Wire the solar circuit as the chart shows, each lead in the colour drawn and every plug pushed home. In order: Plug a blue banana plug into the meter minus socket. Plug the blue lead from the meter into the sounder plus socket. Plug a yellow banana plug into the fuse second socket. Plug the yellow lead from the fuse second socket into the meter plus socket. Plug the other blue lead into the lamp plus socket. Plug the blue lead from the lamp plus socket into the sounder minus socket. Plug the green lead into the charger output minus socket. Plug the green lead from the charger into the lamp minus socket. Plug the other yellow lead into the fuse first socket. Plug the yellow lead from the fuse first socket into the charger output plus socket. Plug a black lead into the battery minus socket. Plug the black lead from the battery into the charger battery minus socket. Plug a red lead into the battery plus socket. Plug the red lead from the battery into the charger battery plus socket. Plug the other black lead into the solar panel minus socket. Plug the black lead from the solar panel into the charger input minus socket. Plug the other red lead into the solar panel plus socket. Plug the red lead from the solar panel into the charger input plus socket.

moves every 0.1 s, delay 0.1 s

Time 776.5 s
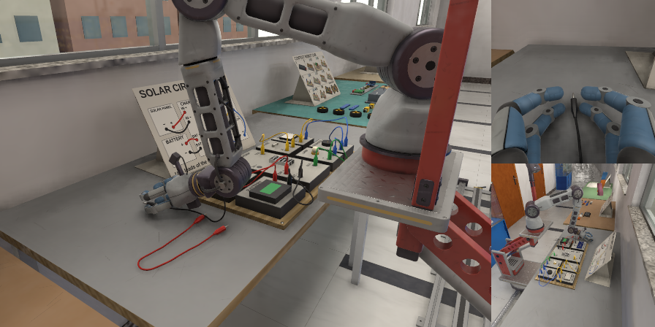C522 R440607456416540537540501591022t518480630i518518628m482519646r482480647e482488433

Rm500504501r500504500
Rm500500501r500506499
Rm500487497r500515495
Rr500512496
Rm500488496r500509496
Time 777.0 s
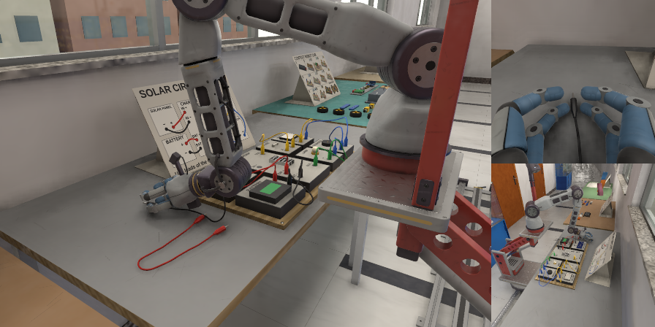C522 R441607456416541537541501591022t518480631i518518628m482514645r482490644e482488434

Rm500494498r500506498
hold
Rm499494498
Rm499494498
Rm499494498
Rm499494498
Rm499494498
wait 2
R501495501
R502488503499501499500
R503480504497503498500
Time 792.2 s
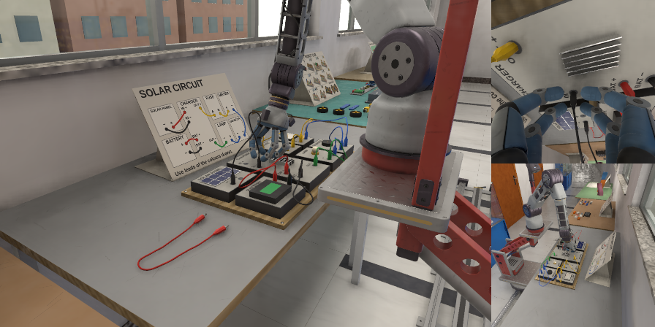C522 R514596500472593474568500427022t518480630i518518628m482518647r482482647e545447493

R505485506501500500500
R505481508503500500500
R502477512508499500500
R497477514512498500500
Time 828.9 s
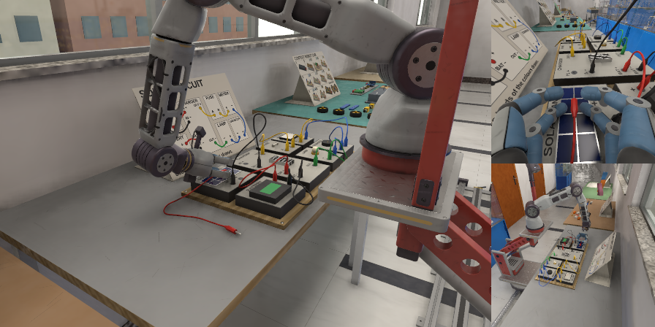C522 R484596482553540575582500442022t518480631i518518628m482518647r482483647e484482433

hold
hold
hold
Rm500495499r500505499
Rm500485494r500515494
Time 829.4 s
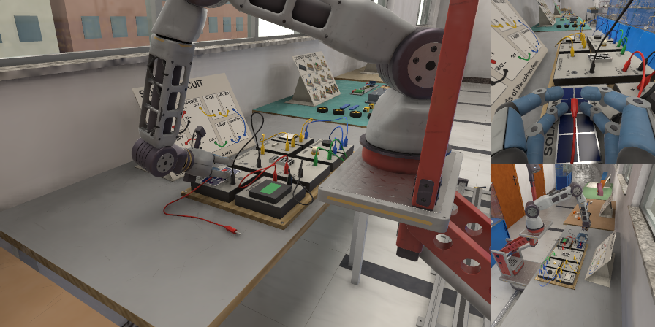C522 R484596482553540575582500442022t518480631i518518628m482518648r482484648e484482433

hold
Rm500491496r500509496
Rm499492497r498508497
Rm499492497r498508497
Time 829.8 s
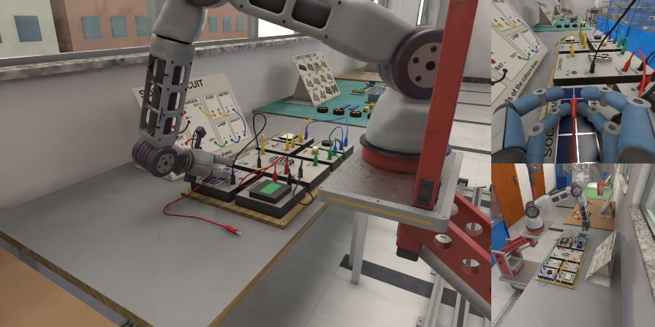C522 R484596482553540575582500442022t518480631i518518628m482512646r482489646e484482433

Rm499492497r498508497
hold
hold
R500496500499499500500
R500491501499498501500
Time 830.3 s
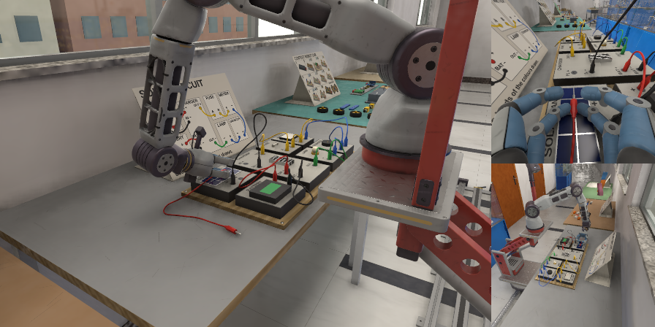C522 R484596482553541575582500442022t518480630i518518628m482512646r482489646e484482433

R500485503498495503500
R499483504497492504500
R499485504495488506500
R498490504494486507500
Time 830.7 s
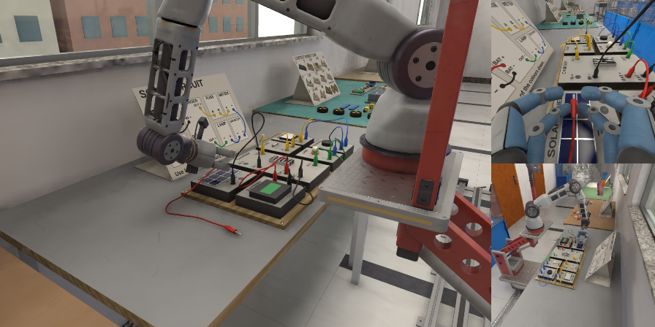C522 R484590484542547578587502451022t518480630i518518628m482512646r482489646e489472433

R499493503492485508500
R499495502490486508500
R499494502488487509500
R499495503488488509500
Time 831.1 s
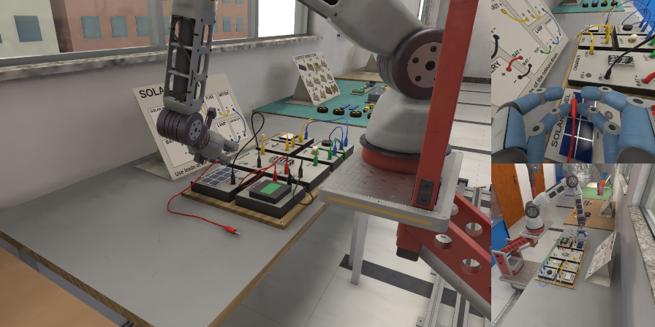C522 R482588485521560577595507469022t518480630i518518628m482512646r482489646e496459434

R499495503487489510500
R499495503486490510500
R500495504485491509500
R500496505485491508500
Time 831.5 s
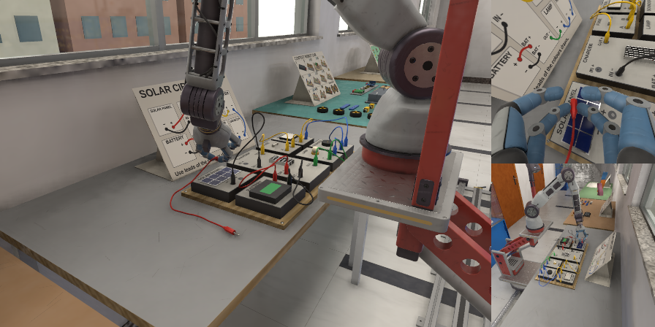C522 R481586486501576566597515481022t518480630i518518628m482512646r482489646e506448440

R501496504485492508500
R501495504485492508500
R500495504485493507500
R500496504485493506500
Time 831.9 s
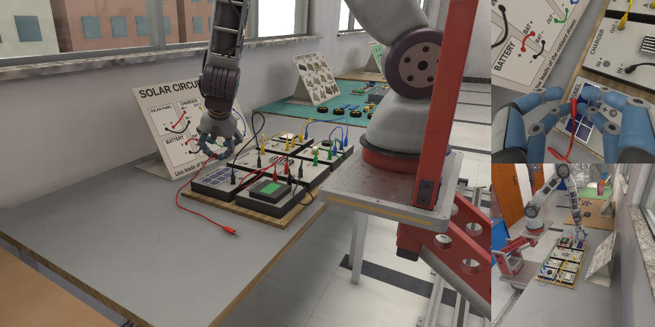C522 R481585487487587548597522488022t518480630i518518628m482512646r482489646e516440448

R500497504485494505500
R503497504485495504500
R505498503485497503500
R507500502484499503500
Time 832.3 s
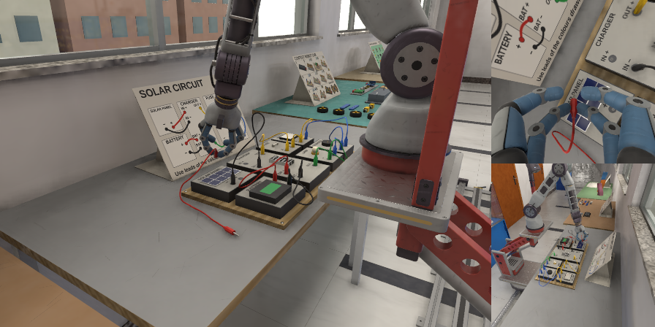C522 R482584487479594528596525489022t518480630i518518628m482512646r482489646e524437456

R507502502484501502500
R507502502483501502500
R505501501483500501500
R505501501484499501500
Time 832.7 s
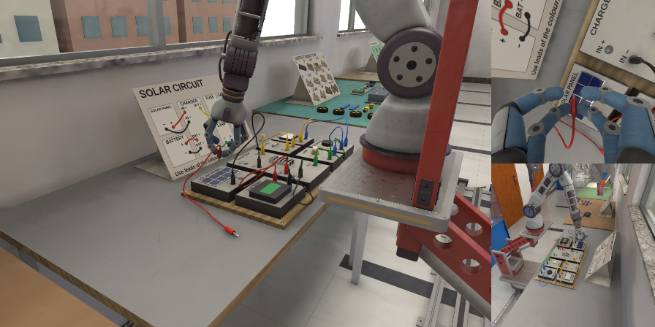C522 R485585487477597506596524483022t518480630i518518628m482512646r482489646e529437463

R504502500485498500500
R503504500485496499500
R505506500485494497500
R511506499486493495500
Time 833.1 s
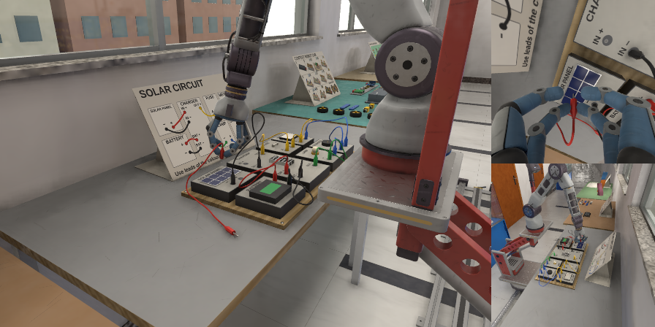C522 R486586487479597484597518484022t518480630i518518628m482512646r482489646e530440471

R518507495486493493500
R523508491487494492500
R522510489489495492500
R518511489492497494500
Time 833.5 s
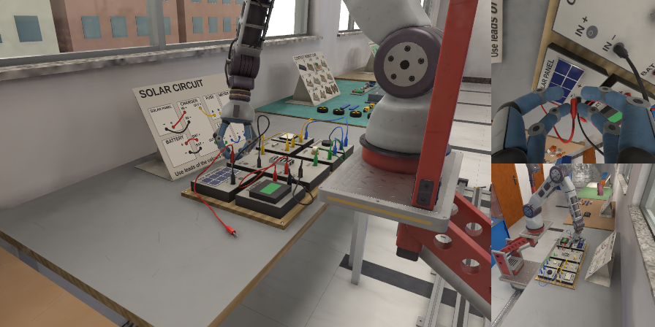C522 R495589483491594466599506490022t518480630i518518628m482512646r482489646e529444478

R511512493496498496500
R506510496498499497500
R502506498
hold
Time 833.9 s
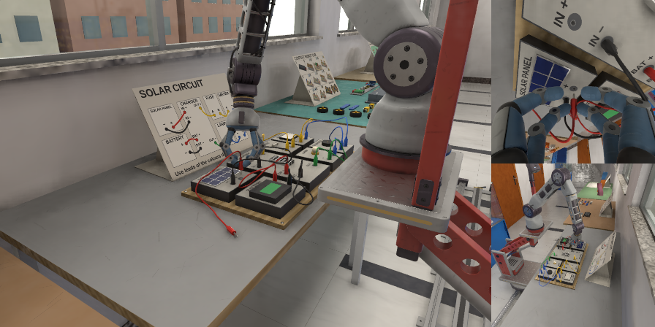C522 R498593481496592462600501491022t518480630i518518628m482512646r482489646e527448480

hold
hold
hold
hold
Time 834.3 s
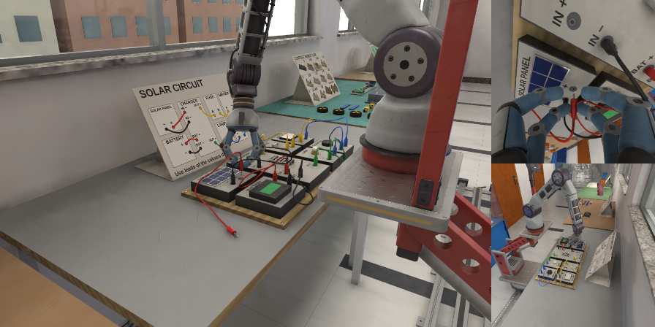C522 R498593481496593462600501491022t518480630i518518628m482512646r482489646e527448480

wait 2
R500502501499500501500
R500504502
R500505502499500502500
R500504501499500502500
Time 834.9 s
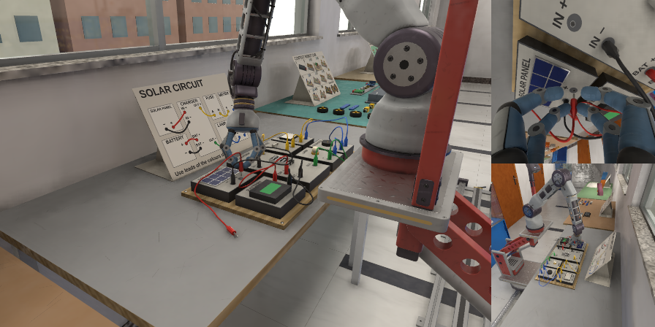C522 R498594481495592461600502491022t518480630i518518628m482512646r482489646e527449481

R500504501
R500503500
R500503500
R500502500
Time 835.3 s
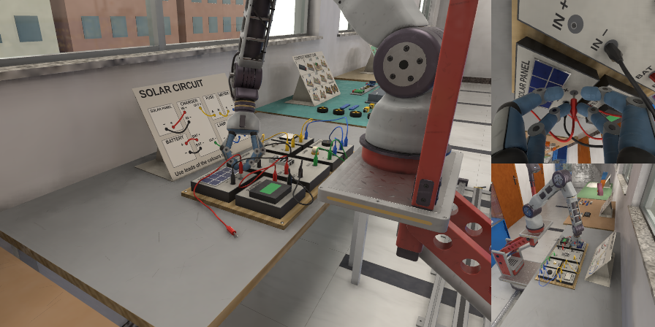C522 R498596481494592461600503491022t518480630i518518628m482512646r482489646e526450482

R500502501
R500502500
R500503500
R500503500
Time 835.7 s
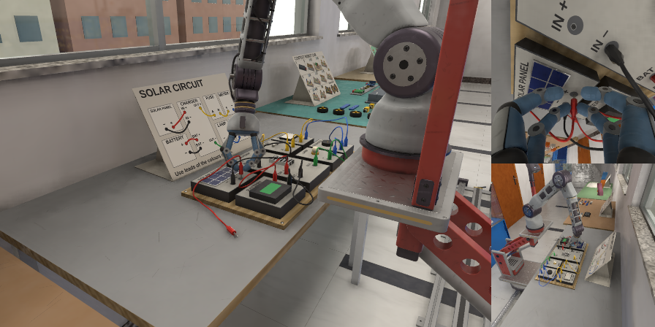C522 R498597482494592461600503491022t518480630i518518628m482512646r482489646e526451483

hold
hold
hold
R500502500
R500503500
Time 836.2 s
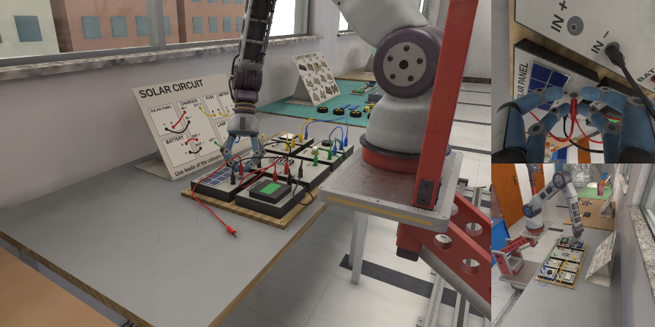C522 R498597482494592461600503491022t518480630i518518628m482512645r482489646e526451483

R500504500
R500504500
R500505500
hold
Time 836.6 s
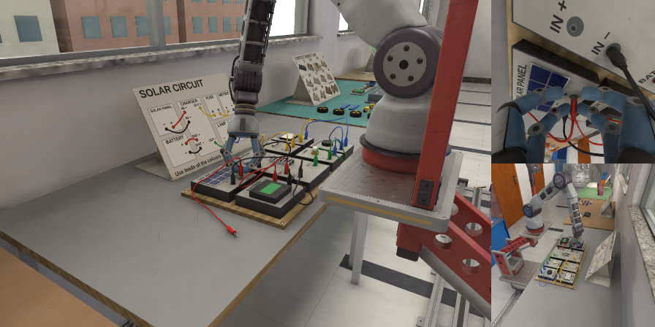C522 R498598482494592460600503491022t518480630i518518628m482512645r482489646e525452484

R500503500
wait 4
Rm500508500r500492500
Rm500507499r500493499
Rr500493499
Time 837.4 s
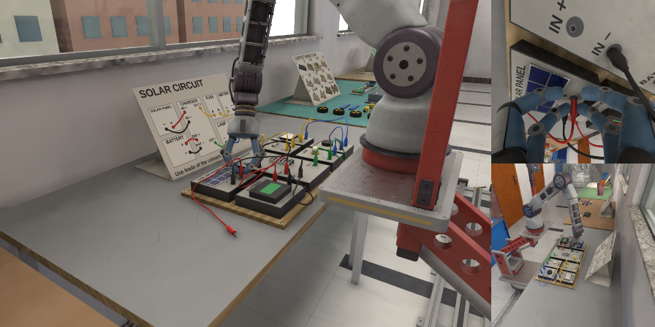C522 R498599482494592461600503491022t518480630i518518628m482514645r482487646e525452484

Rm500505500r500494500
Rm500501501r500498501
Rm500500502
Rm500498502r500501501
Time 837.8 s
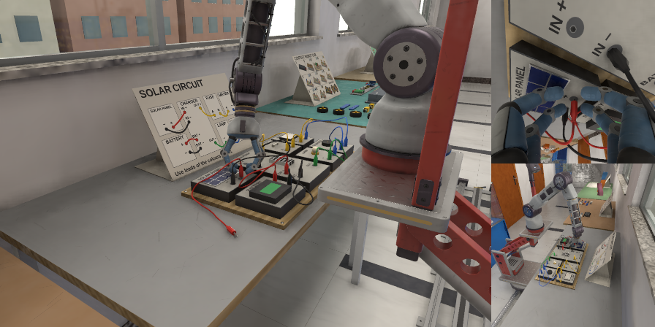C522 R498599482494592461600503491022t518480630i518518628m482519647r482481646e525452484

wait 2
R500498499500500499500
R500495499
R499492499501500498500
R499491500502500498500
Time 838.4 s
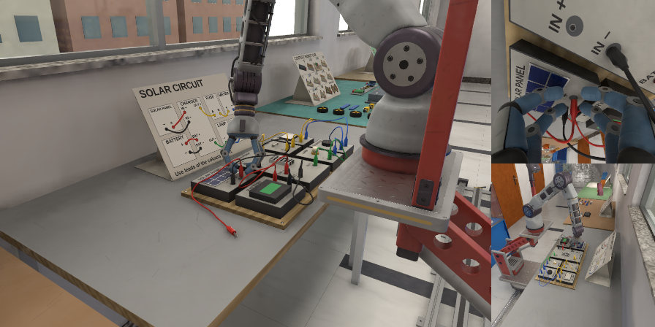C522 R498598481494592461600502491022t518480631i518518628m482518647r482482646e525451483

R499492499502500498500
R500494499501500498500
hold
hold
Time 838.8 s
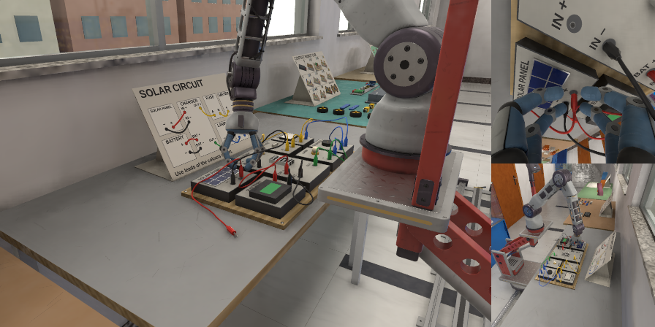C522 R498595481497593463600500491022t518480630i518518628m482518647r482482646e526449480

hold
Rm500490499r500509500
hold
Rm500490499r500509500
Rm500493499r500507499
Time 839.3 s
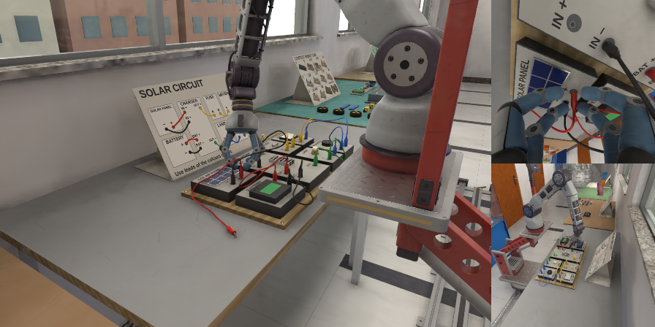C522 R498595481497593463600499491022t518480631i518518628m482511647r482488647e526449480

Rm500489497r500508498
Rm500487496r500512496
Rm500486494r500514495
Rm500485493r500515494
Rr500515493
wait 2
R500502500
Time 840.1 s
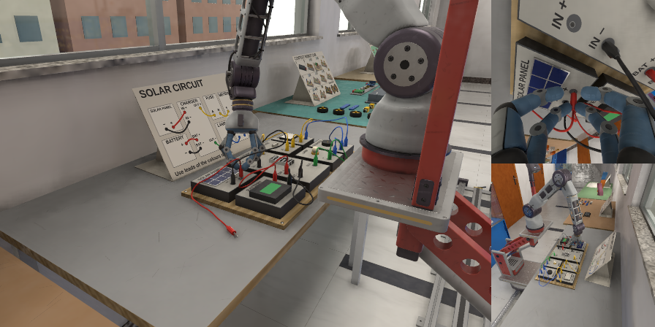C522 R498595481497593463600499491022t518480631i518518628m482510647r482490647e526449480

R500503500
R500505500
R500506500
R500506500
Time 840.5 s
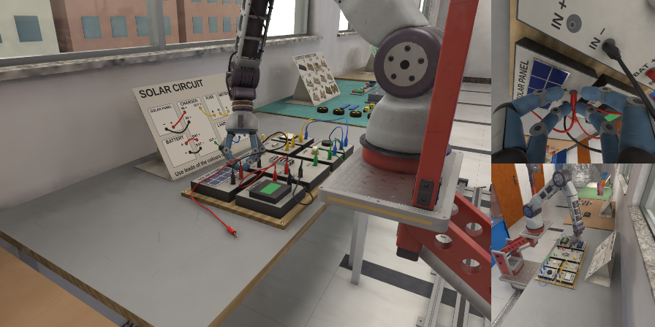C522 R498596481497593462600499491022t518480630i518518628m482510647r482491647e525450481

R500506500
R500507500
R500507500
R500506500
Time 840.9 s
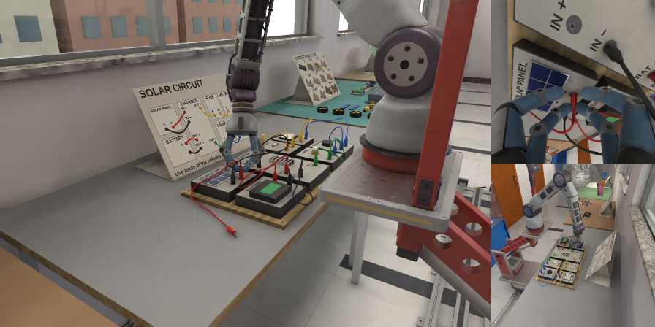C522 R498597481497593462600499491022t518480630i518518628m482510647r482491646e525451482

R499507500m500494498r500504499
Rm500491497r500507498
Rm500487496r500509497
R500505499m500487496r500513496
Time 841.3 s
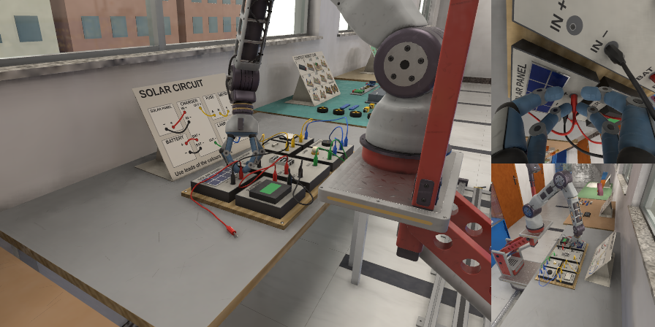C522 R498597481497593462600499491022t518480631i518518628m482512647r482491646e524451482

Rr500513495
Rm500486495
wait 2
R500502499
R500500499
R500497499
R500496499
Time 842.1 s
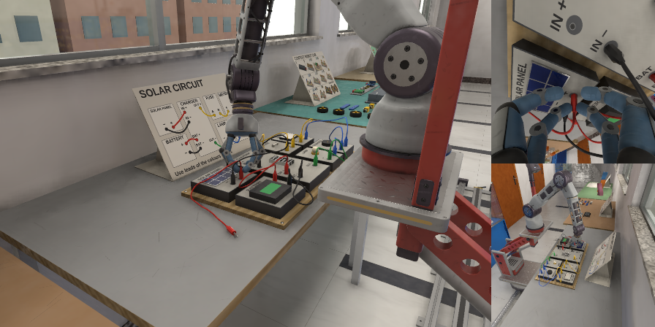C522 R498597481497593463600499491022t518480630i518518628m482512647r482491647e525451482

R500496499m500493498r500504498
Rm500489496r500505497
Rm500487495r500507497
Rm500485493r500509496
